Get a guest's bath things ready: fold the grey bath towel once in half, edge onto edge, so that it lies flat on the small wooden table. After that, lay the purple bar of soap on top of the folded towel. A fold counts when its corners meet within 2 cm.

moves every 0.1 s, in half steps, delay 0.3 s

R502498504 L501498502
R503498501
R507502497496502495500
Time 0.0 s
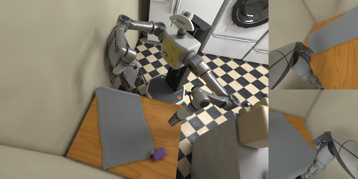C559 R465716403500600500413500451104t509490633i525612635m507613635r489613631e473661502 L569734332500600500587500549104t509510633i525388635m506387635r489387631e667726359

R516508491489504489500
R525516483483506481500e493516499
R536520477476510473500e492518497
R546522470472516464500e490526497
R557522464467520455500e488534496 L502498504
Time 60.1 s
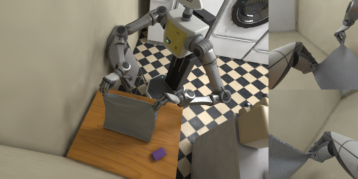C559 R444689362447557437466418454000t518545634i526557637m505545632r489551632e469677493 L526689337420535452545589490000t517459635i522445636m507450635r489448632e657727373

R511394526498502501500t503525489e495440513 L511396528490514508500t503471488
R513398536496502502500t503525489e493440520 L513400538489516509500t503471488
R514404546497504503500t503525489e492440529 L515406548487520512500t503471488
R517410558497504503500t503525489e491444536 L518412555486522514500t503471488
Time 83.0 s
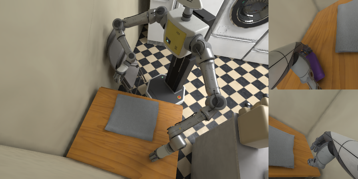C559 R460744421469587461445450433032t515526634i524575635m507575635r489576631e460689538 L538778281500600500590500544104t508519628i525379630m507379630r489379627e624697345

Lt500496503i500505503m500505502r500505502
Lt501495502i500501500m500506501r500505501
Lt501493502m500505500r500504500
Lt501494501m500505500r500505500
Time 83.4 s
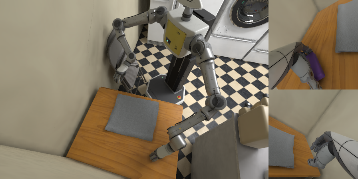C559 R460744421469587461445450433032t515526634i524575635m507575635r489576631e460689538 L538778281500600500590500544104t508516630i525384633m507384634r489385630e624697345

Lt500497501m500505500r500505500
Lt500504499m500506500r500505500
Lt500493502i500502501m500501501r500501500
Lt501483503i500506502m500501501
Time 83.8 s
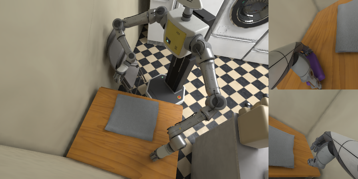C559 R460744421469587461445450433032t515526634i524575635m507575635r489576631e460689538 L538778281500600500590500544104t509509633i525386634m507391635r489391631e624697345

Lt501475503i500509502m500502500
Lt500480502m500507500r500504501
Lt500484502i500507502m500509500r500506501
Lt499485501
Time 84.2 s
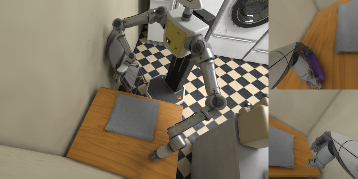C559 R460744421469587461445450433032t515526634i524575635m507575635r489576631e460689538 L538778281500600500590500544101t509507634i525387634m507392636r489392631e624697345

Lt499484502
L501496502t499484502
L501476502t499483502
L502448504t499483502
L493420516t499483501
L485408532t499483501
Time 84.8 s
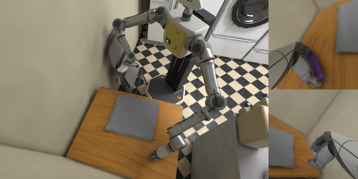C559 R460744421469587461445450433032t515526634i524575635m507575635r489576631e460689538 L538778281500600500590500544098t510504634i525389635m507392635r489392631e624697345

L470426558t499483502
L455458581t499483502
L444484596t499483502i499506501
L443494599t499483502m500507500
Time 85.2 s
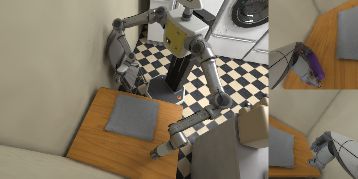C559 R460744421469587461445450433032t515526634i524575635m507575635r489576631e460689538 L536764283500600499590500544097t510504634i525389635m507392635r489392631e629690344

L443498599t499483502
L445498598t498483502i500504501e476530504
L444498601t498483502e469532504
L444498601t498483502
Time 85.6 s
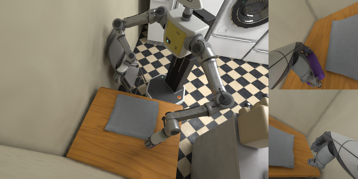C559 R460744421469587461445450433032t515526634i524575635m507575635r489576631e460689538 L526759302501600499589500545097t510504634i524390635m507392635r489392631e630691344

L445498598t498483502
L445498598t498483501
L443498599t498483501
L444498601t498483501
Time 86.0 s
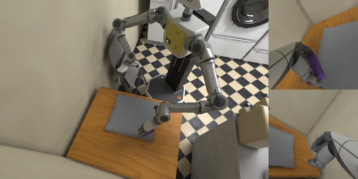C559 R460744421469587461445450433032t515526634i524575635m507575635r489576631e460689538 L514759322500600499589500545097t510504634i525390635m507392635r489392631e624698345

L445502598t497483502
L446508596t497483502
L458534578t497483502e445544525
L473562550t497483502
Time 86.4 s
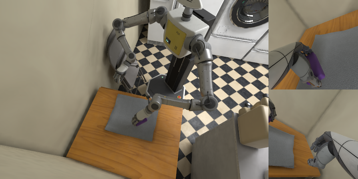C559 R460744421469587461445450433032t515526634i524575635m507575635r489576631e460689538 L502760342500600499590500545097t510504634i525390635m507392635r489392631e614707348

L488568524t497483501
L497554510t497483501
L503528501t497483501
L503510503t497484502
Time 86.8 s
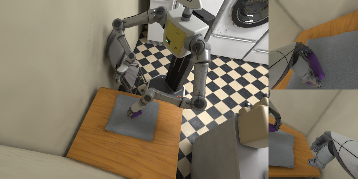C559 R460744421469587461445450433032t515526634i524575635m507575635r489576631e460689538 L493767358501600499590500544097t510504634i525390635m507392635r489392631e604716353

Lt496484502
Lt496483502
L500498500t497485501
Lt498493501i500502501m500503501r500502500
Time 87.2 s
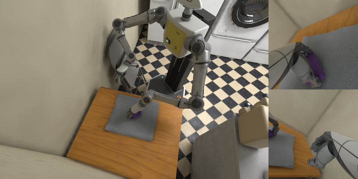C559 R460744421469587461445450433032t515526634i524575635m507575635r489576631e460689538 L493775359500600500590500544097t510504634i525390635m507392635r489392631e604721356

Lt500501500i500499500m500499500r500499500
hold
Lm500499500r500499500
Lt500500501i500499500m500499500r500499500
Lt500501500i500498500m500498500r500498500
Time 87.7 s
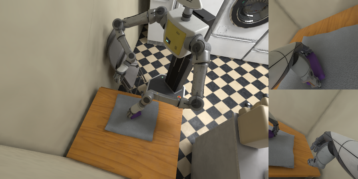C559 R460744421469587461445450433032t515526634i524575635m507575635r489576631e460689538 L493775359500600500590500544099t509506634i525389635m507392636r489392631e604721356

Lt499504499i500495499m500495499r500494499
Lt499509496i500493497m500492497r500491497
Lt499511494i500493495m500490495r500490495
Lt499509495i500496497m500492495r500492496
Lt500504497i500495496
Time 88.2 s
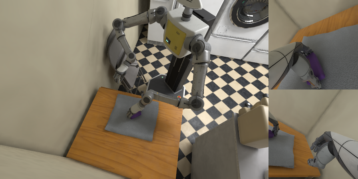C559 R460744421469587461445450433032t515526634i524575635m507575635r489576631e460689538 L493775359500600500590500544104t509509633i525384634m507388635r489388631e604721356

Li500498498m500498499
hold
hold
hold
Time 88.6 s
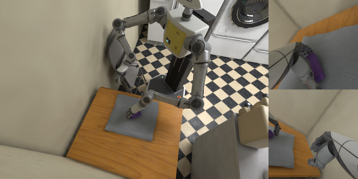C559 R460744421469587461445450433032t515526634i524575635m507575635r489576631e460689538 L493775359500600500590500544104t508520628i525378630m507378630r489377626e604721356

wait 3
L503480501
L503456503
L507430508
L517414515e505458474
L533410523
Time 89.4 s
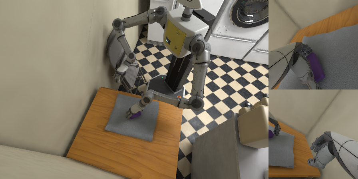C559 R460744421469587461445450433032t515526634i524575635m507575635r489576631e460689538 L493774359500600500590500544104t508520627i525378629m507377629r489377626e604720356

L548414532
L554422536
L555428538
L546440533
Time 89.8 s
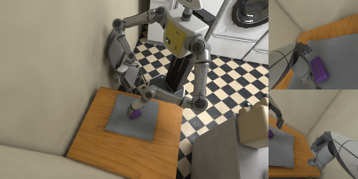C559 R460744421469587461445450433032t515526634i524575635m507575635r489576631e460689538 L495760361500600499590501544104t508520627i525378629m507377630r489377626e606713351

L534456525
L521474515
hold
L503496503
